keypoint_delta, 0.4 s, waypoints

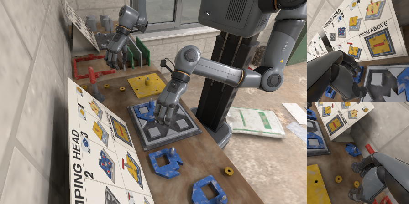R -153 410 738, 0 100 0, -55 0 -83, 44, tips 17 17 123, 26 77 124, 6 77 124, -15 77 121. L 49 443 424, -4 99 -12, 50 12 86, 38, tips 17 -19 123, 26 -74 125, 6 -74 125, -15 -75 121. Camera 1324, 2 66 75, 100 -2 0

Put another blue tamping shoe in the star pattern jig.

R500500500503501503498501496t500500500i500500500m500500500r500500500 L525507382490494530528508524t500500500i500500500m500500500r500500500
